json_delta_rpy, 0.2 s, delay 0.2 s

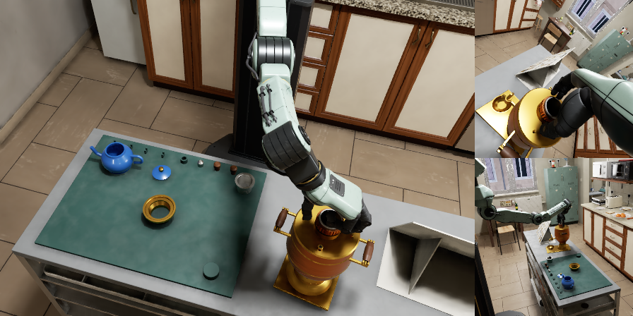R 725 357 287, 0 0 -100, -12 99 0, 74, tips 20 9 149, 30 103 150, 9 102 150, -13 49 79. Base. Camera 1274 299 1093, -61 -18 -77, -33 94 4

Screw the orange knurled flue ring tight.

{"arm": {"grip": 0.58, "thumb": {"thumb_x": 0.0, "thumb_y": 5.6, "thumb_z": 0.0}, "index": {"index_x": 0.0, "index_y": -5.2, "index_z": 0.0}, "middle": {"middle_x": 0.0, "middle_y": -4.7, "middle_z": 0.0}}}
